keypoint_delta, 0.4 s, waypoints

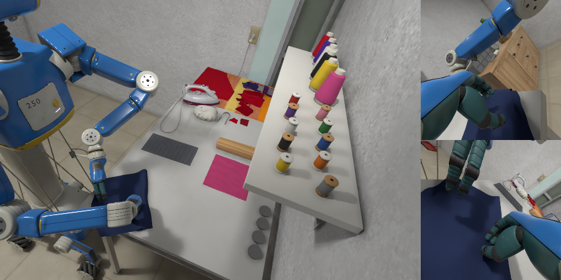R -165 902 481, 0 100 0, 20 0 98, 14, tips 16 33 124, 21 61 125, 4 62 125. L -298 858 535, 16 95 -29, -41 32 85, 51, tips 15 -14 124, 21 -79 125, 4 -80 125. Base. Camera 917, 11 68 73, 99 -16 0

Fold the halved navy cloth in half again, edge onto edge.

R500502500499500495501500504t499499500i500501500m500500499 L530509487474494567466530545t500500500i500500500m500499500 B500500500
